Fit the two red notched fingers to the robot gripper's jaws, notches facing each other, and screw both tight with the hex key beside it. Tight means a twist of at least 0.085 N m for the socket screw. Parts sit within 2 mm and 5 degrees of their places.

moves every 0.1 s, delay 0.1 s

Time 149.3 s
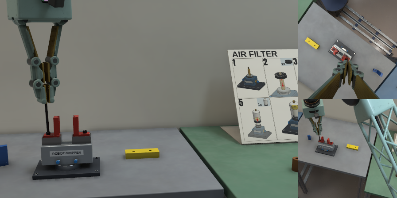C512 R441541449501600500416501446004e526395396

R500501500499539500500
R500501500499539500500
R500501500499540501500
R500501500499540501500
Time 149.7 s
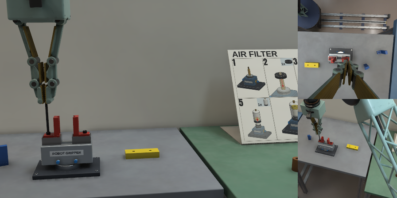C512 R441541449501600500400501504004e526394396

R500501500499540500500
R500500500500539500500
R500500499500536500500
R500500499500534501500
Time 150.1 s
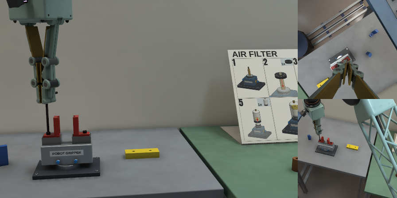C512 R441541449501600500420501560004e526394396

R500500500499530501500
R500500500499527501500
R500500500499526500500
R499500500500526500500
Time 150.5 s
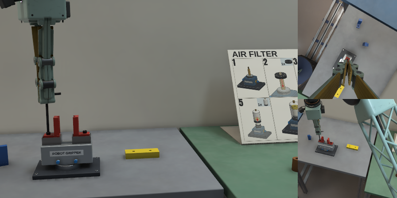C512 R441541449500600499456501590004e526394396

R499500500500525500500
R500500499500525501500
R500500500500526501500
R500500500500526501500
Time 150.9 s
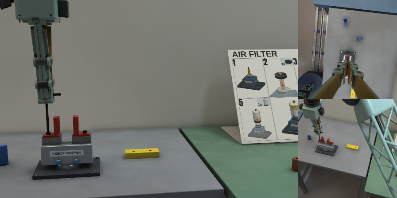C512 R441541449500600499494501600004e526394396

R500500500500526500500
R500500500500524500500
R499500500500515500500
hold
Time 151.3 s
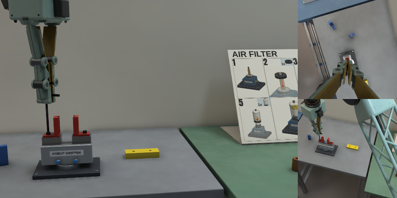C512 R441541449500600499534501594004e526395396

R500500500500497500500
hold
hold
hold
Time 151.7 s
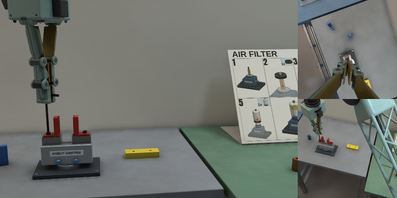C512 R441541449500600499532501595004e526395396

hold
R500500500500498500500
R500499500500497500500
R500496500
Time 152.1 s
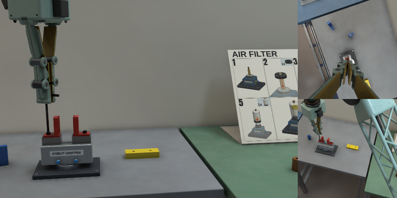C512 R441541449500600499531501595004e526395396

R500492499
R500485499
R502479500500498500500
R508470505500489500500
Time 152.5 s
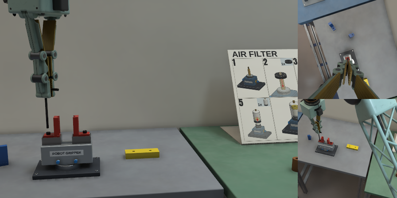C512 R441536448500600499530501596004e527393395

R517463510500480501500
R531471515500474501500
R541487519500470501500
R543498521499467500500
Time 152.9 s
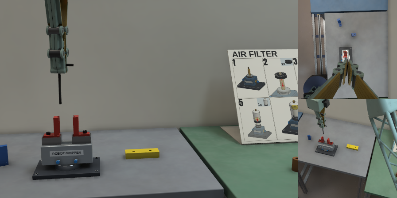C512 R453524454497600500491500600004e540382395

R540499521499467500500
R538500520500467499500
R537500519500467499500
R536500519500467500500
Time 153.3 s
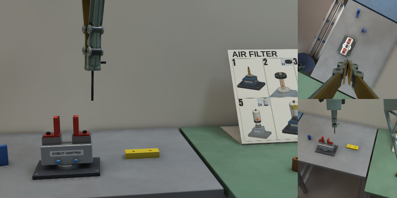C512 R470523463496600498444500583004e550378399

R537502520499467500500
R537504519499466499500
R531517516499466499500
R522531513500465499500
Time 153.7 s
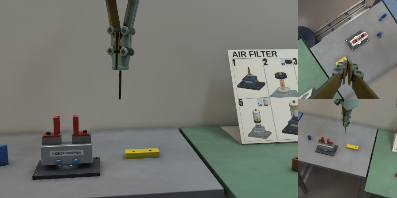C512 R486526471497600494411500545004e557377405

R512545509500466499500
R504551503500467499500
R499552500500474500500
R497547500501483500500
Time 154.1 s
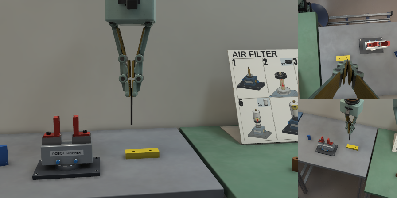C512 R489545473501600492400501502004e553384413

R498534501501492501500
R500522501
R502510501
hold
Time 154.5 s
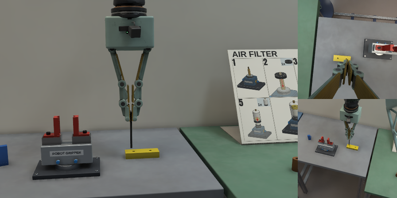C512 R488558474501600492400501491004e547392418

hold
hold
hold
R501501500
R503503499
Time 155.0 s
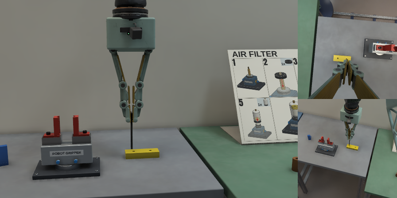C512 R488558474501600493400500492004e547392418

R503504499
R502503500500499500500
R501503500
R500504500500500499500
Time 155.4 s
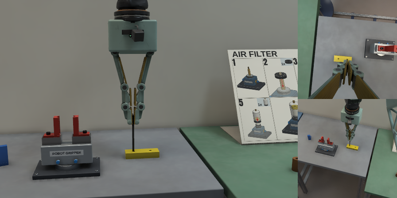C512 R490560473501600493400500491004e547393419

R500504500
R500504500
R500503500
hold
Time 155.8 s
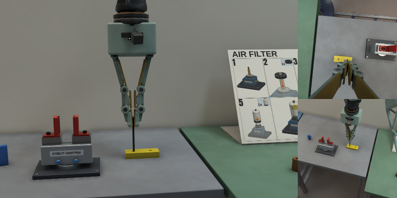C512 R490562473502600493400501491004e546394419

hold
R500500500500500500534
hold
hold
hold
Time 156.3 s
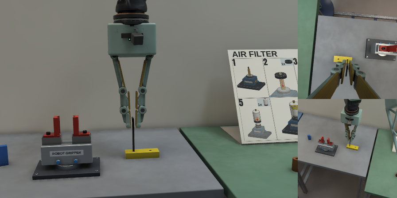C512 R490562473502600493400501491019e546394419

hold
hold
R500499500
R499493501
R497486501500502499500
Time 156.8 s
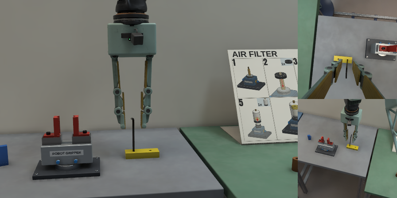C512 R489562473502600493400501491040e546394419

R493484501499511494500
R488487501498520488500
R486493501499525483500
R487498500501527480500
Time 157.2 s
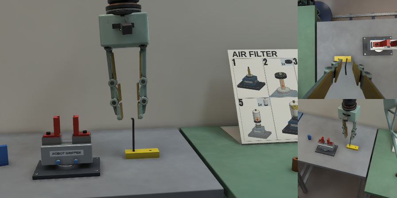C512 R487555474508599491401509507040e543395418

R488503499504527480500
R489507500507527479500
R491508499510528478500
R493511500514528478500
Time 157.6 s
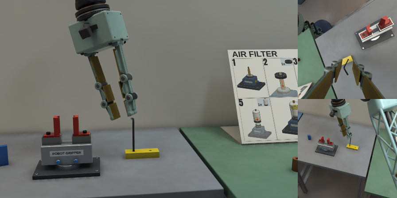C512 R482555474531594487418534546040e529410420

R496513499517527478500
R497514499519526479500
R497516499522525479500
R499516499523522480500
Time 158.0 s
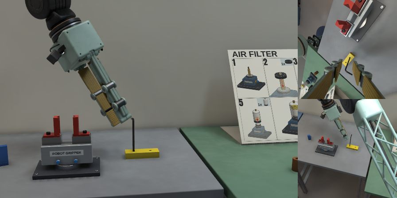C512 R479561474556582490462537585040e511435420

R499516500521518483500
R502514500516512488500
R504512500509506493500
R504507499504502497500
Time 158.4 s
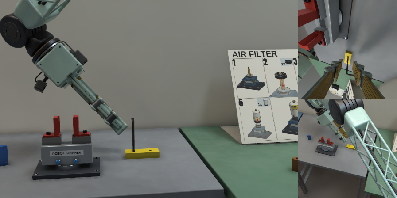C512 R479566474569572494489518598040e504447419

hold
hold
hold
R500501500500500500490
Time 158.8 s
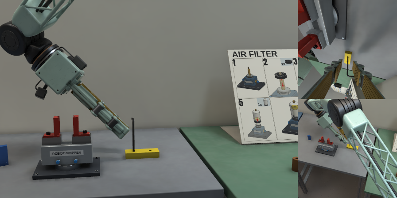C512 R480568473571570495492515598040e503449419

R501502500498500500500
R503504501496500500500
R506508502496500499500
R509511501496500499500
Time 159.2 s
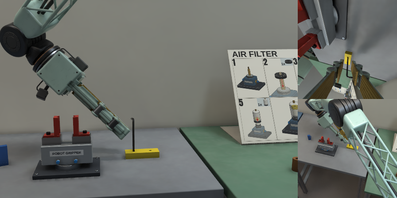C512 R481569474571570492492519598030e504451421

R509510500497500500500
R507505500499501500470
R503502500
R500501500500500500500
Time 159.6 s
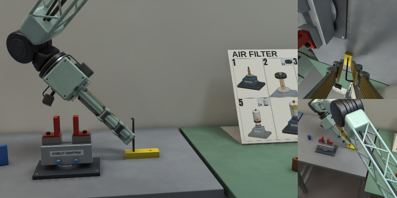C512 R484573474572569490492522597027e504452423

R500500500
hold
hold
hold
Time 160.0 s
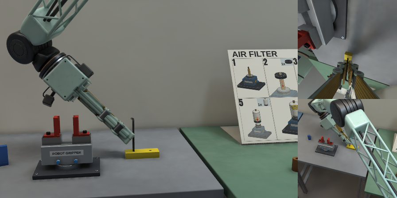C512 R484573474572569490492522597005e504452423

hold
R501494500499500501500
R501489498496499503500
R502490491486498511500
R502497484476497520500
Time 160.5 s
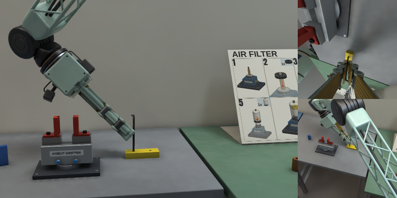C512 R484570472568572486488530595005e507447423

R502500482471499528500
R502501482470501533500
R503502482473502537500
R503503482477504539500
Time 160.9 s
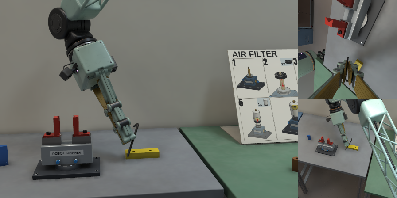C512 R485570465540582460469553579005e519435430

R503502483484507539500
R503502485488510537500
R504501485494511535500
R504503486498512532500
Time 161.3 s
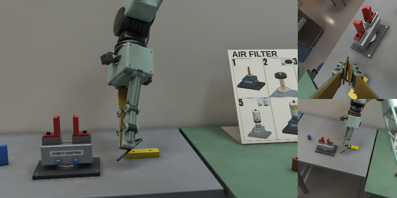C512 R486572457492581442447546571004e541420441

R505502485502513526500
R505502486504514521500
R506503485506513517500
R506504485508512513500
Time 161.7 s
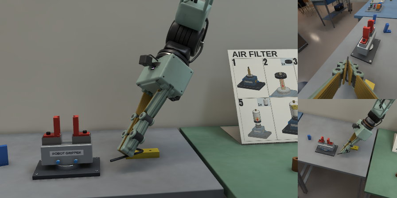C512 R488573450452572450448523582004e557409444

R505505485508511510500
R505505484508510507500
R505507484508510504500
R505509486507507502500
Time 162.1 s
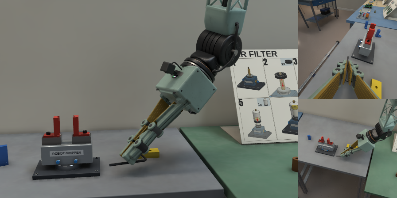C512 R490576443434569471463504593004e562403441

R504512491504503500500
R501510496
hold
hold
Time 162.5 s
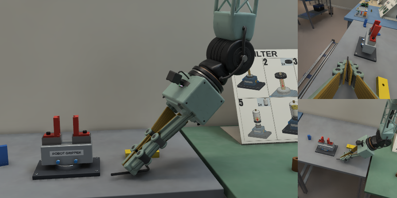C512 R491580440433570475465500594004e560404441

hold
hold
R500501500
R500503500
R500505501501501499500
